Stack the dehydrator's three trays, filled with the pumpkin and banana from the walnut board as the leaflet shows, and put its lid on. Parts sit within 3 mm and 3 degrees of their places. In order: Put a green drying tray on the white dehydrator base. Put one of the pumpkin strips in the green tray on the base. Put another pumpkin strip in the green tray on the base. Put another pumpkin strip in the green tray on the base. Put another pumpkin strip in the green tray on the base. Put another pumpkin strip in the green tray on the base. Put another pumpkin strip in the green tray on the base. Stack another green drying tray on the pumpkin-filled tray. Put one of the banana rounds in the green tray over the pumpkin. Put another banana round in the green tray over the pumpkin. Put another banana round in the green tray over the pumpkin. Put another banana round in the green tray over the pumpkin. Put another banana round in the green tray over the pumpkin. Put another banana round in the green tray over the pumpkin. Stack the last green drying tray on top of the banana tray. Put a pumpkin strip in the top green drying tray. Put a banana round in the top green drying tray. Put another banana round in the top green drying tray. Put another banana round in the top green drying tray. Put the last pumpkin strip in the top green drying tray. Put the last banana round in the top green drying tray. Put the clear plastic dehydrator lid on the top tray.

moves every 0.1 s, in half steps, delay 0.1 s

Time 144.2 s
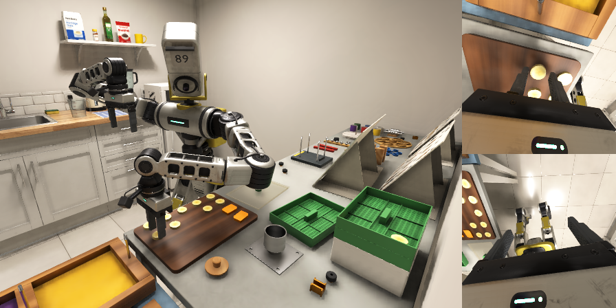C521 R404565472500600500417500555110e349529515 L451622395500600500428500569041e522576403

L500512500
L500508500
L500504500
L500502500
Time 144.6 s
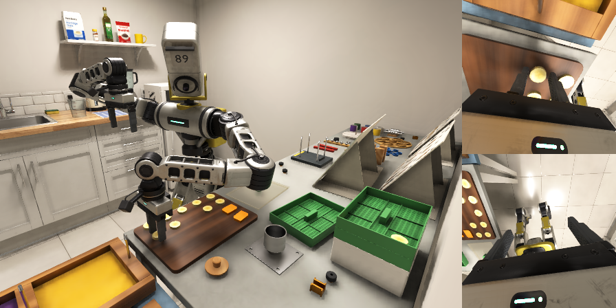C521 R404565472500600500417500555110e349529515 L451624395500600500428500569041e522577403

L500502500500500500495
hold
L500500500500500500495
hold
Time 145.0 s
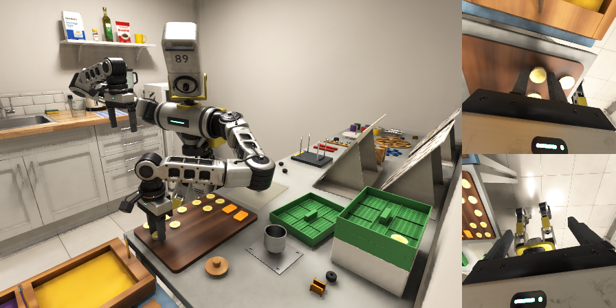C521 R404565472500600500417500555110e349529515 L451625395500600500428500569032e522577403

L500498500500500500495
hold
L500500500500500500495
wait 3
L500496500
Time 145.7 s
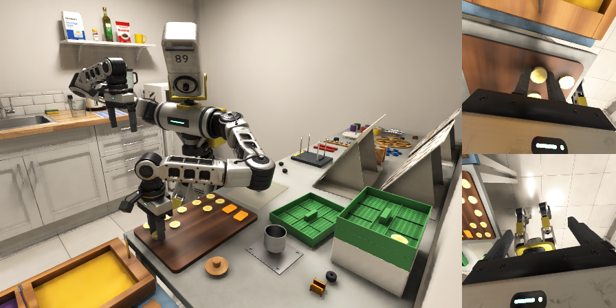C521 R404565472500600500417500555110e349529515 L451625395500600500428500569032e522577403

L500492500
L500486500
L500482500
L503474500
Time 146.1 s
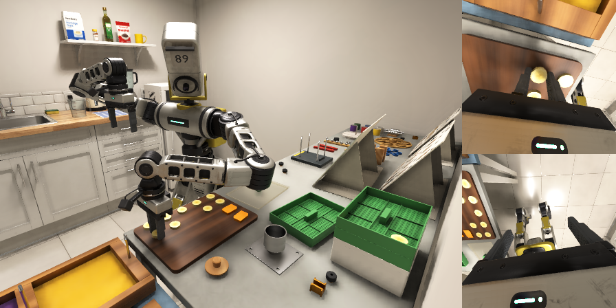C521 R404565472500600500417500555110e349529515 L451622395500600500428500569032e522576403

L504466499
L516460498
L529458496499500498500
L545458494
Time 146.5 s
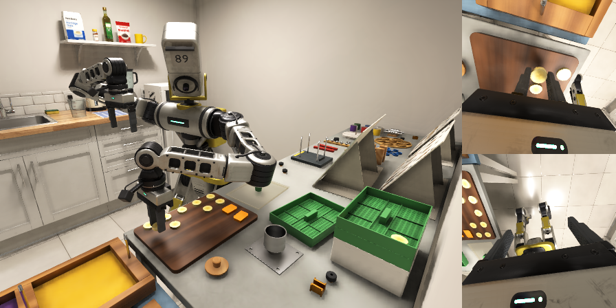C521 R404565472500600500417500555110e349529515 L454614395500600499428500569032e524573403

L558458492499500498500
L573462488
L583464488499500498500
L589468489499500496500
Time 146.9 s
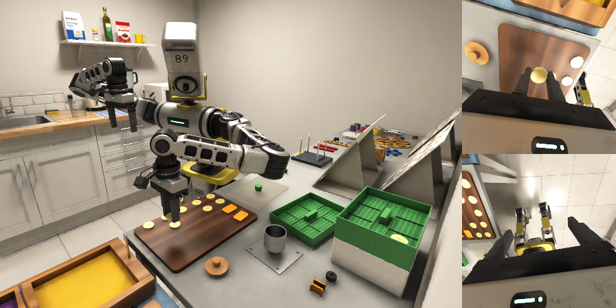C521 R404565472500600500417500555110e349529515 L470605392501600498428502569032e537569408

L588470492
L588472492499500498500
L591472492
L591474492499500498500
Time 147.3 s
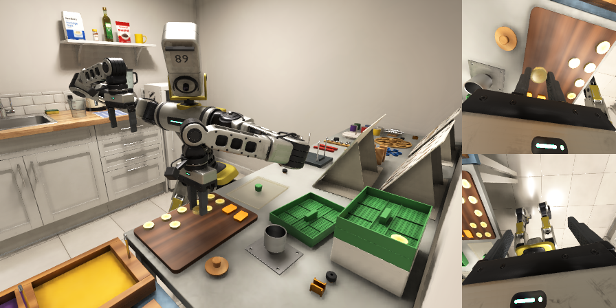C521 R404565472500600500417500555110e349529515 L489599391502600497428503569032e553565417

L591476492
L591480492499500496500
L592480494
L591480495499500498500
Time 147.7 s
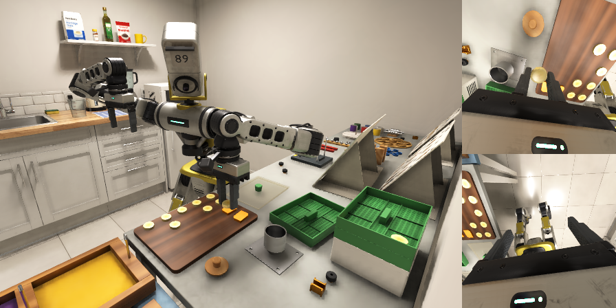C521 R404565472500600500417500555110e349529515 L507594389503600497428505569032e564561429

L592480494
L592484494499500498500
L592486494e528496551
L594486493498500497500
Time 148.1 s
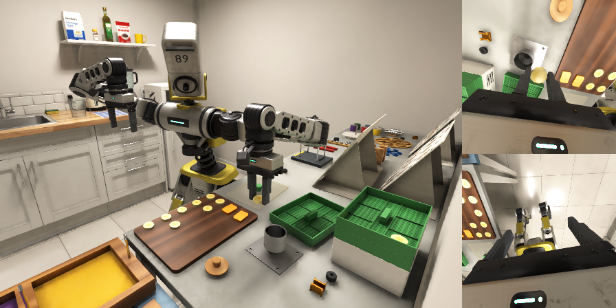C521 R404565472500600500417500555110e349530515 L527590388504600496428506570032e572558442

L596488492
L596490492e516476545
L594494490e512460546
L593494488499500498500
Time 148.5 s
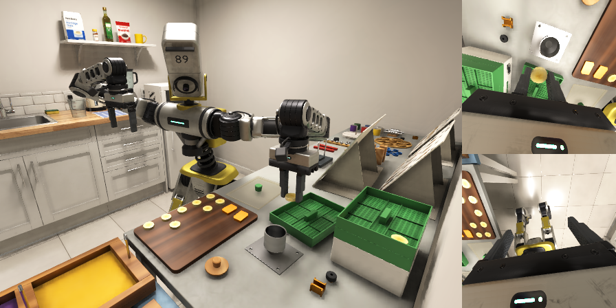C521 R404565472500600500417500555110e349529515 L548588386504600495428507569032e575554452

L592496487498500497500
L592498487
L592500487
L592500487498500497500
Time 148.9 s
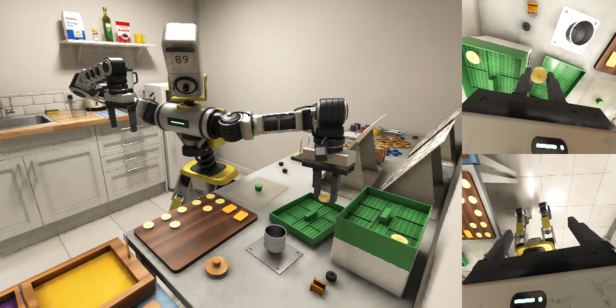C521 R404565472500600500417500555110e349530515 L568587384505600494428508569032e576551456

L593500488
L592500487
L590500484499500498500
L582500480
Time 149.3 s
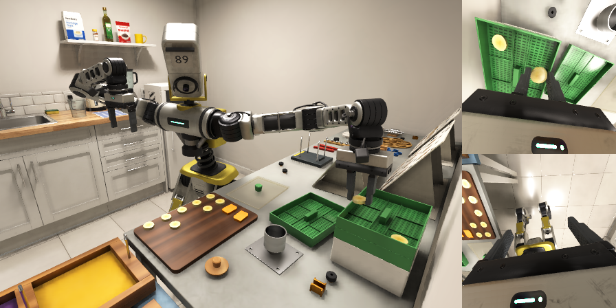C521 R404565472500600500417500555110e349530515 L589587381506600493429509569032e575551453

L573500478498500497500
L561502475
L550504473
L535508477
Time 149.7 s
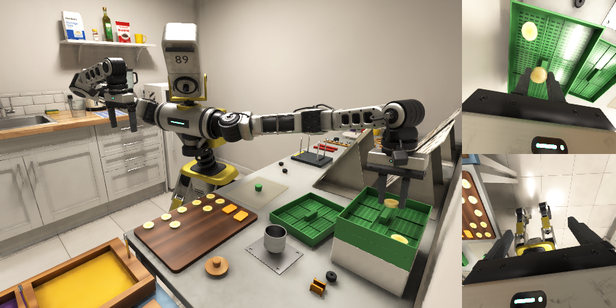C521 R404565472500600500417500555110e349530515 L605588376507599492429510569032e571553443

L524512482
L515510487
L508506491
L504504495
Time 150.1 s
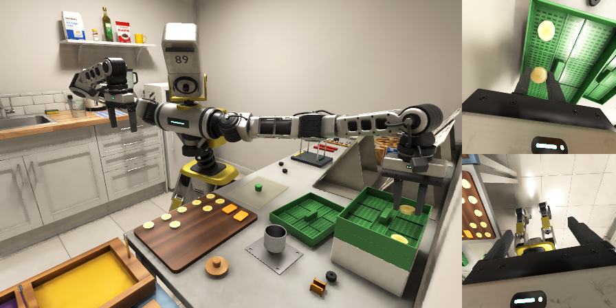C521 R404565472500600500417500555110e349530515 L609590373507599492429511569032e568555436

hold
hold
hold
L497502500
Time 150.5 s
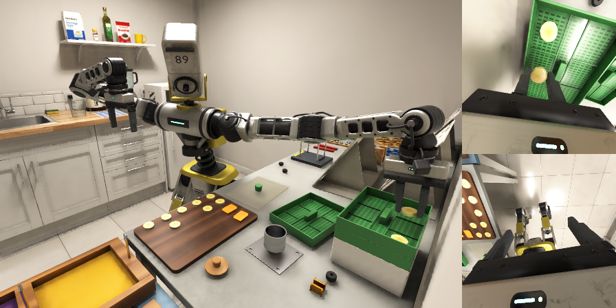C521 R404565472500600500417500555110e349530515 L609590373508599492429511569032e568555436

L497506500501502502500
L499510498
L500516497
L502518499
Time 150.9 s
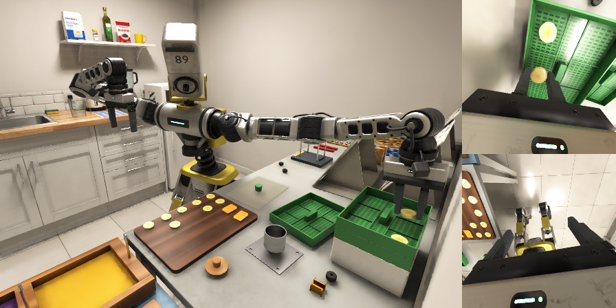C521 R404565472500600500417500555110e349530515 L609592372507600493429510570032e568556435

L503520500
L502518499
L500518500
L500516500
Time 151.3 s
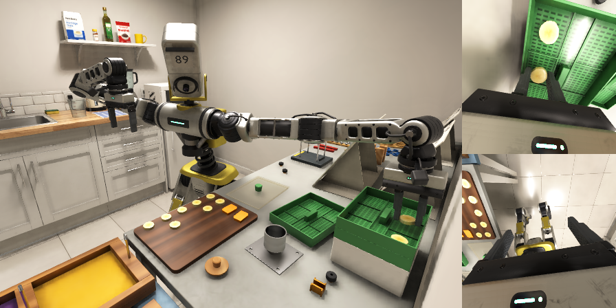C521 R404565472500600500417500555110e349530515 L609596372507600493429510570032e569556437

L502512499
L502510499
L500508500
L500504500
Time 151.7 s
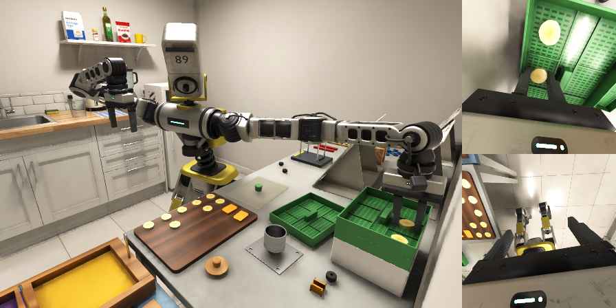C521 R404565472500600500417500555110e349530515 L609599372507600493429510570032e569556437

L502502499
hold
L500502500
hold
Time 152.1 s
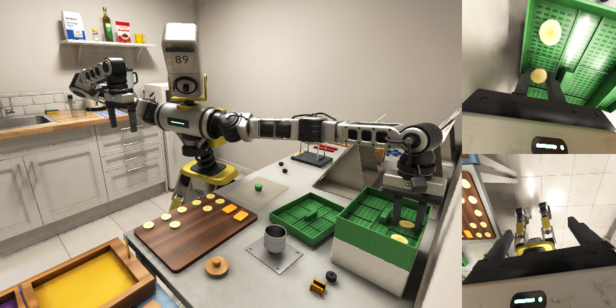C521 R404565472500600500417500555110e349530515 L609599372507600493429510570032e569556437

hold
L500500500500500500514
L500500500500500500504
hold
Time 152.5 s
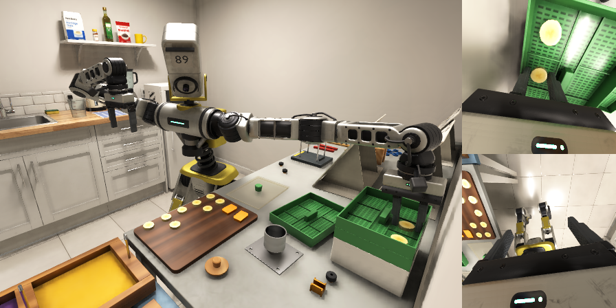C521 R404565472500600500417500555110e349530515 L609599372507599493429510570037e569556437

L500496500
L500488500
L498480501
L497472502
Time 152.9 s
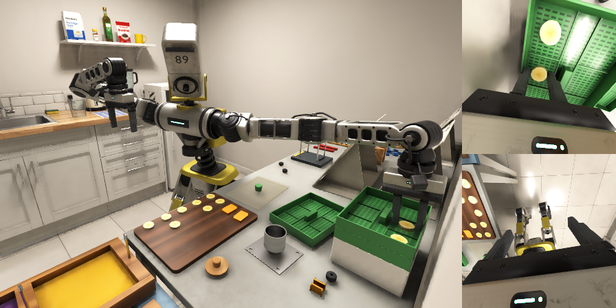C521 R404565472500600500417500555110e349530515 L609597372507600493429510570036e569556437

L497460502
L492452503500500500504e496502491
L479464505
L466482505
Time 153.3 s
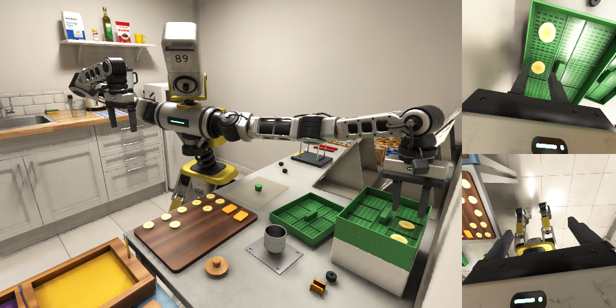C521 R404565472500600500417500555110e349529515 L607588373507599492429510570040e569555437

L460494510
L448494511501500502500
L426496515
L407498519502500503505
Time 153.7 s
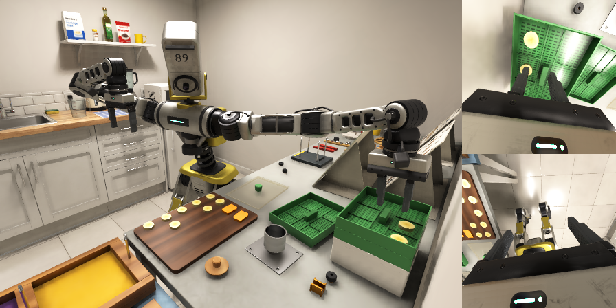C521 R404565472500600500417500555110e349529515 L592587376507600493429510570043e573552446

L399502522
L401502521502500503497
L401502521
L401502518502500503500
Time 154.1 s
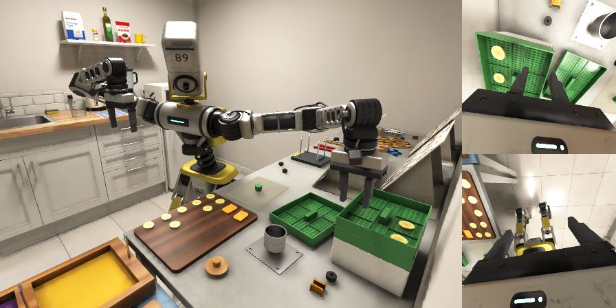C521 R404565472500600500417500555110e349529515 L573587380506600494429508570042e575550452

L400504516
L400506516
L401506518502500503500e497512485
L401506518
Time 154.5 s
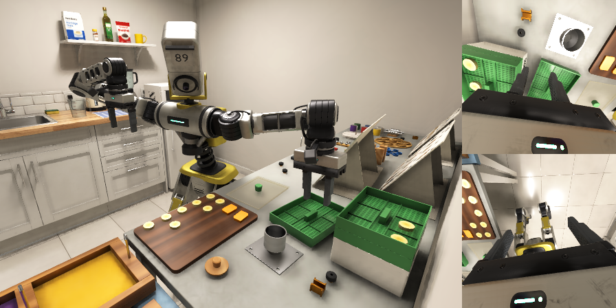C521 R404565472500600500417500555110e349529515 L549588384505600496429506570042e575551451

L401506518502498503500
L401506518
L403510520502500503500
L403512520
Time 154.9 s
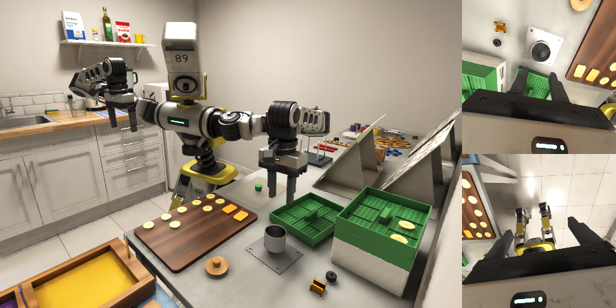C521 R404565472500600500417500555110e349529515 L531590388504600497428505570042e572554444

L403512520502500503500
L401512521
L401512518502500503500
L401514518
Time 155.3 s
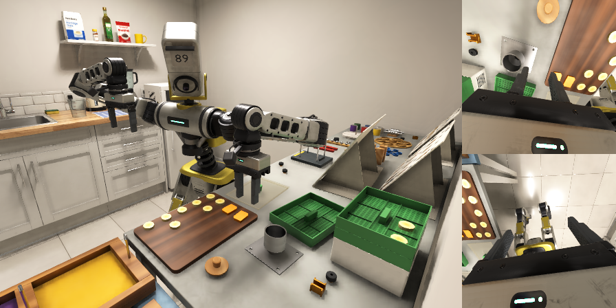C521 R404565472500600500417500555110e349529515 L506593393502600498428502570042e565560431

L403516520
L404518521501500502500
L403520520502500503500
L404522518e431518447
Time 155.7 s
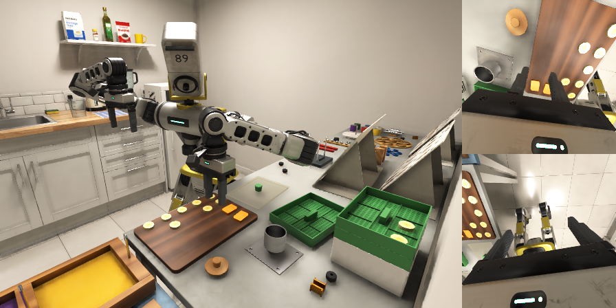C521 R404565472500600500417500555110e349529515 L488596397501600499428501570042e551569416

L404522518e433498453
L406520517e432490458
L404524518501500502500e427490462
L405528520e425494466
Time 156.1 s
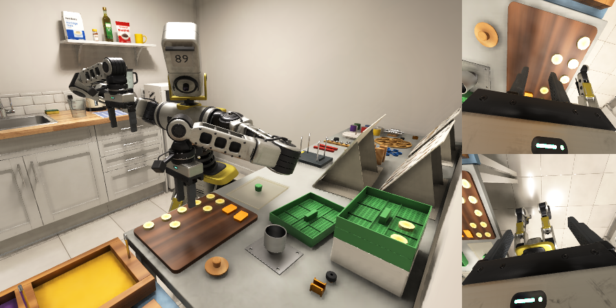C521 R404565472500600500417500555110e349529515 L467601401501600500428500570042e535567407

L407532519
L413532517
L423536517
L435540513
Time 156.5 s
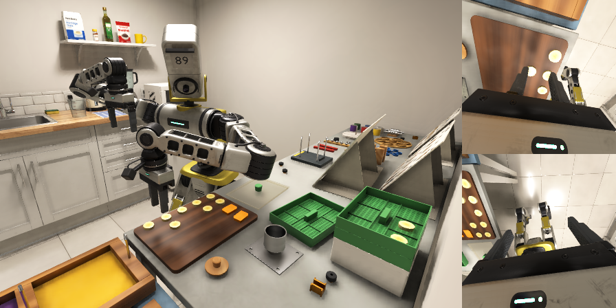C521 R404565472500600500417500555110e349530515 L448609404501600500428500570042e518570401

L452542508
L472542506
L490538503
L498534501
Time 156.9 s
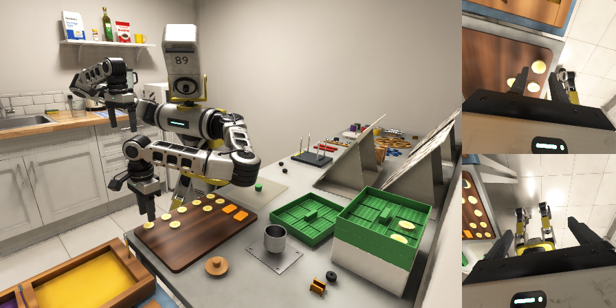C521 R404565472500600500417500555110e349530515 L441618406500600500428500570042e512574401

L500528500
L502524499
L502520499
L500514500
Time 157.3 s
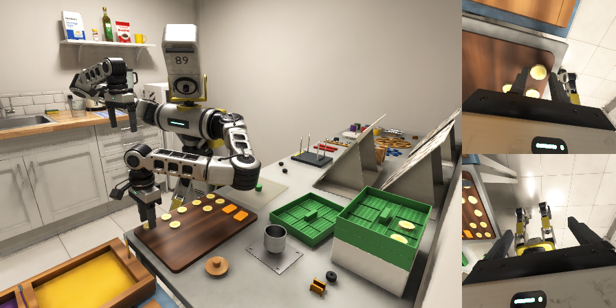C521 R404565472500600500417500555110e349530515 L441623406500600500428500570042e512576401

L500510500
L500506500
hold
hold
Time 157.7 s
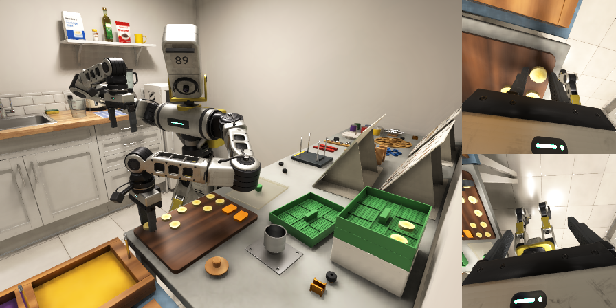C521 R404565472500600500417500555110e349530515 L441625406500600500428500570042e512577402

L500500500500500500495
hold
L500500500500500500495
hold
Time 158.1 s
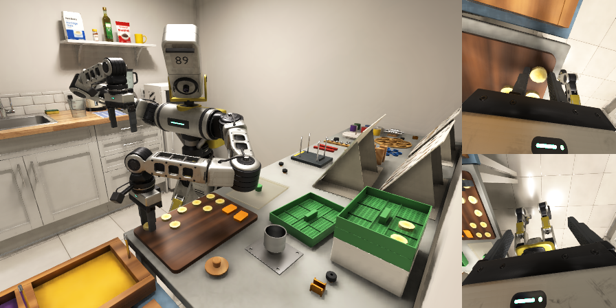C521 R404565472500600500417500555110e349530515 L441625406500600500428500570032e512577402

L500500500500500500495
hold
L500500500500500500495
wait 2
L500496500500500500504
L500492500
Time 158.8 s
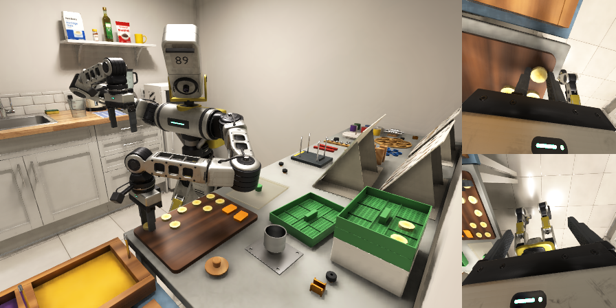C521 R404565472500600500417500555110e349530515 L441624406500600500428500570032e512577402

L500486500
L500482500
L500474500
L503464500
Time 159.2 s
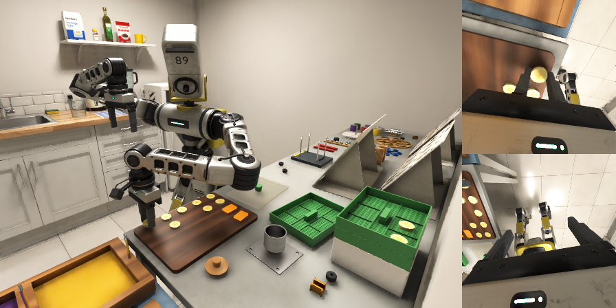C521 R404565472500600500417500555110e349530515 L441619406500600500428500570032e512575401

L516458498
L530456497
L546458496499500498500
L560460493
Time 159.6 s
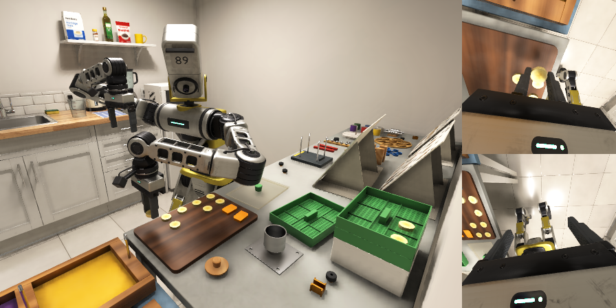C521 R404565472500600500417500555110e349530515 L447611405500600500428500570032e517571401

L574462493499500498500
L584466493499500498500
L590470491498500497500
L590472491
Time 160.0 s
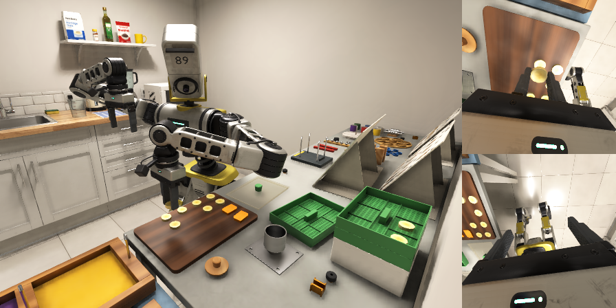C521 R404565472500600500417500555110e349530515 L467603403501600498428503570032e534568406

L592474494
L594476496500500497500
L591478495
L591478495499500498500
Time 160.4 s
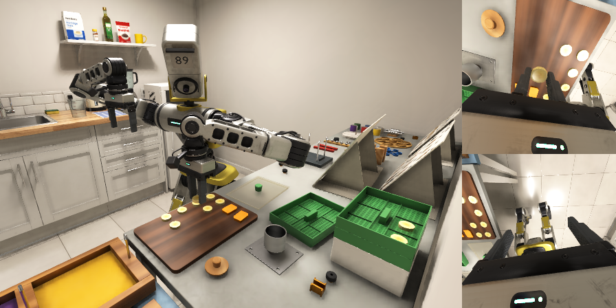C521 R404565472500600500417500555110e349530515 L485598402502600497428503570032e551565416

L592480497499500498500
L593480498
L593482498500500497500
L593484498
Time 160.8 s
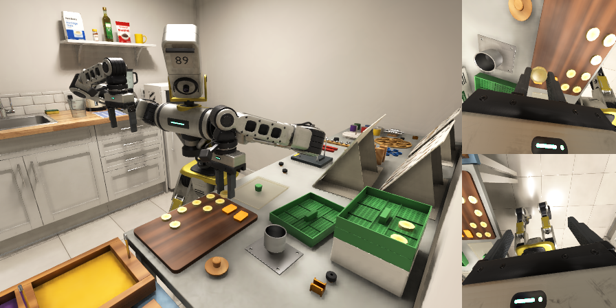C521 R404565472500600500417500555110e349530515 L505594402503600497428504570032e566562432

L594484496499500498500
L595486494e537494574
L595488494499500498500
L594490496e527474577
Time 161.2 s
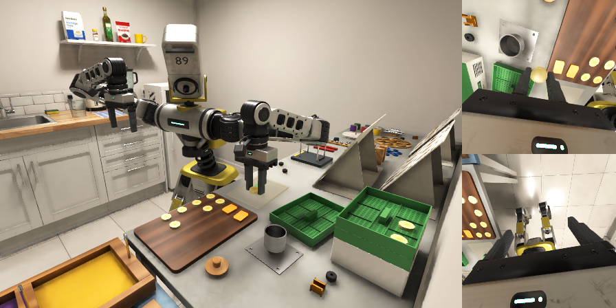C521 R404565472500600500417500555110e349530515 L526591401503600496429505570032e575560448

L594490496499500498500e519452580
L594490496498500497500e511442576
L594490496e503446568
L595492494
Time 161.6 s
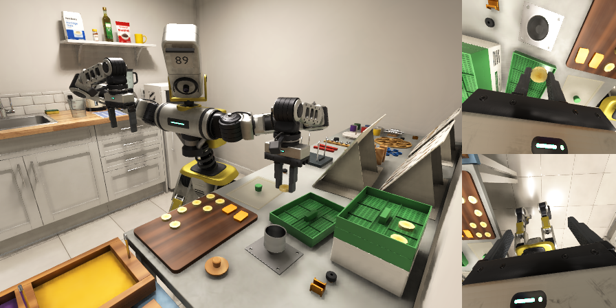C521 R404565472500600500417500555110e349530515 L547588400504600496429506570031e577549465

L597494493499500498500
L597494490
L594496490499500498500
L592498490
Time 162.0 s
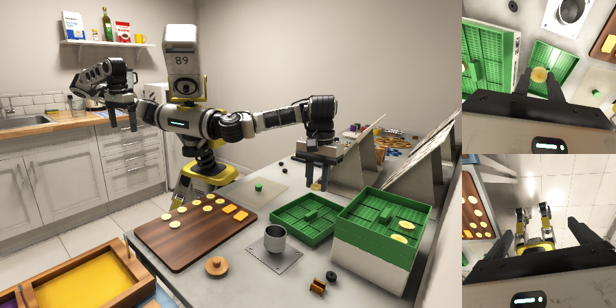C521 R404565472500600500417500555110e349530515 L568587398504600495429507570031e577547471

L593500488498500497500
L593500488
L593500488
L593502488
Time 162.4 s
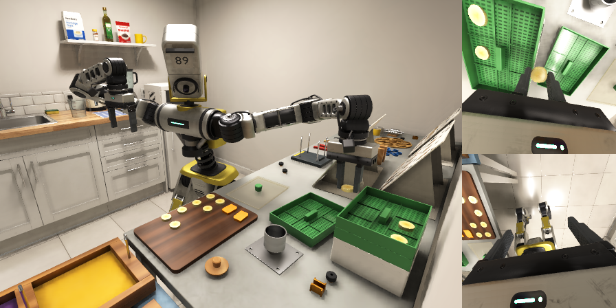C521 R404565472500600500417500555110e349530515 L588587396505600494429508570031e577547469

L595502487498500497500
L594500486e497510462
L585500480
L574502475
